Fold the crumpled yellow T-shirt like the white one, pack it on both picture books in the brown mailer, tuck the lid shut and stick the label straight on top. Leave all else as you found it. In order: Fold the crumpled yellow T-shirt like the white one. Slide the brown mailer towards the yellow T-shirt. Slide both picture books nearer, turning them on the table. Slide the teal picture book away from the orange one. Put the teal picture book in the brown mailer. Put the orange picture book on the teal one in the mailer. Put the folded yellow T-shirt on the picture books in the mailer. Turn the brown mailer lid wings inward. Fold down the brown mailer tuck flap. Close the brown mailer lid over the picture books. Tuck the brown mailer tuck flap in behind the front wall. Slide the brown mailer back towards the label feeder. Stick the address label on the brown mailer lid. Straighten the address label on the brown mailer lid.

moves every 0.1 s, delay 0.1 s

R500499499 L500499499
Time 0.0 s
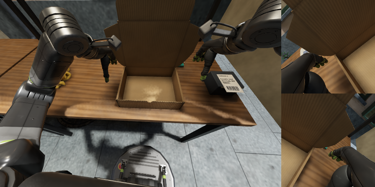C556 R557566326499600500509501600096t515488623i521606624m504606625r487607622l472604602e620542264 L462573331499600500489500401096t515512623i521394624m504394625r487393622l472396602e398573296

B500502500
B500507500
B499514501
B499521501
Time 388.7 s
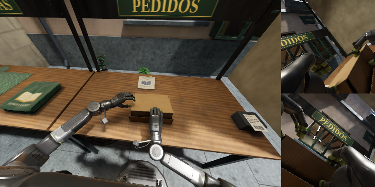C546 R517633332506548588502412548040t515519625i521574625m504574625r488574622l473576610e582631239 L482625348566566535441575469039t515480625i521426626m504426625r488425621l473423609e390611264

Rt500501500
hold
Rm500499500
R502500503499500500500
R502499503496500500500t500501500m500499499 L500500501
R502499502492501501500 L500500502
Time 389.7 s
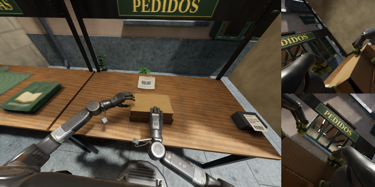C546 R517633332506561579504421561041t515519624i521575626m504575625r488574622l473576610e582631239 L482626349566566535441575469039t515480625i521426626m504426625r488425621l473423609e390612264

R502500499484500501500 L497504505
R502502499484500502500t500500501i500498500 L496506505
R501503499484500502500 L495508506
R501504499485500502500t500499500 L495509507
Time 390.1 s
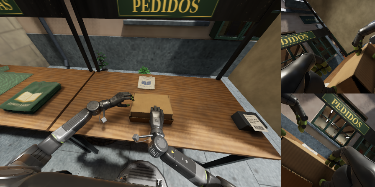C546 R517634331505576565505435576039t515520624i521574626m505574625r488574622l473576610e580631240 L480628350566566534441575469039t515480625i521426626m504426625r488425621l473423609e391612264

R500505499486500501500 L497510507
R500505499489500501500m499498499 L499511507
R500506499491500501500i500499499 L499510507
R501506499493500501500 L499510507
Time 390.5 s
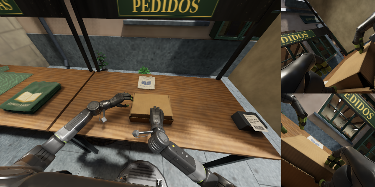C546 R517636330503586552506448585039t515520624i521574626m504575625r488574622l473576610e578631243 L478632353566566534441575469039t515480625i521426626m504426625r488425621l473423609e394615264

R501506499494500500500e500499506 L500511506
R501506500495500500500 L501511506
R501507500496500500500i500501501 L501512507
R501507500496500501500 L501511507
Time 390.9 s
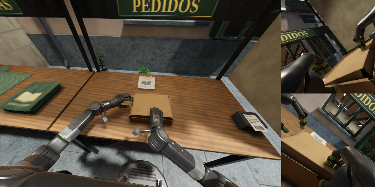C546 R517639329503589545506455589039t515520624i521573625m504575625r488574622l473576610e578631245 L478636355566566534441575469039t515480625i521426626m504426625r488425621l473423609e397617265

R501507499m500498500 L502512505
R501506499 L502511504
R501506499499500500500 L502510504
R501504500 L502508503
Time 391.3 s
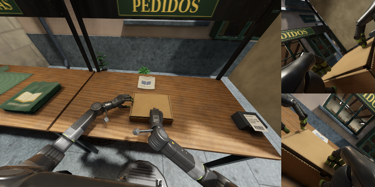C546 R517641329503590543506457590040t515520624i521574626m504575625r488574622l473576610e577631244 L478641357566566534441575469039t515480625i521426626m504426625r488425621l473423609e400619266

R501504500 L502506502e501499503
R501503500m500497501 L502503501e499498503
Le499498502
hold
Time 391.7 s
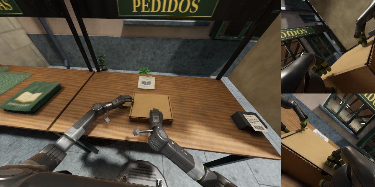C546 R517643329503591542506458590039t515520624i521574626m504574626r488574622l473576610e577631244 L479643358566566534441575469039t515480625i521426626m504426625r488425621l473423609e402619267

hold
Rm500498499
Rm500499499
hold
hold
L500499499
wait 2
L501499500
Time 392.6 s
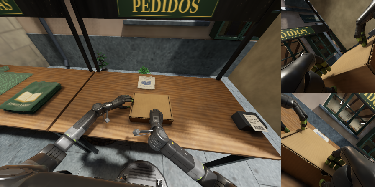C546 R517643329503591542506458591039t515520624i521574626m504574625r488574622l473576610e578631244 L478643358566566535441575469039t515480625i521426626m504426625r488425621l473423609e401619267

hold
R501498499m501499500
R502492499500498501500
R504486498501496501500m501500500
R509481498503493501500m500501500
R513480498504490502500m499501500
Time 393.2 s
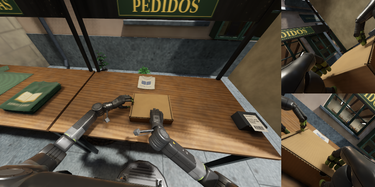C546 R518641329501591542504458591039t515520624i521574626m505573625r488574622l473576610e579631244 L479643358566566535441575469039t515480625i521426626m504426625r488425621l473423609e402619267

R518483501506487503500
R523487504506485503500
R527491506506484503500
R530492508506484503500e555465493
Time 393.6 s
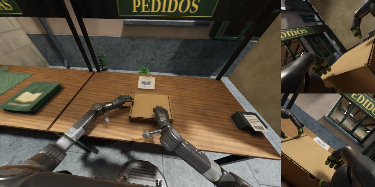C546 R523635329492588547492452587039t515520624i521574626m504574625r488574622l473576610e592625242 L479643358566566535441575469039t515480625i521426626m504426625r488425621l473423609e401619267

R530494509506484504500e552462492
R530495510506484504500
R528498510506484503500
R528499510506484503500
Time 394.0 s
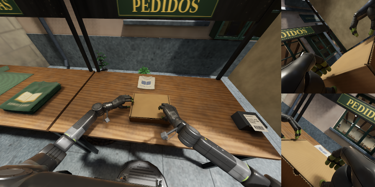C546 R533632333478583551476445580039t515520624i521574626m504574625r488574622l473576610e611612240 L478643358566566535441575469039t515480625i521426626m504426625r488425621l473423609e401619267

R528501511506484503500
R529502511506484503500
R530503512507484503500
R529503512506484504500
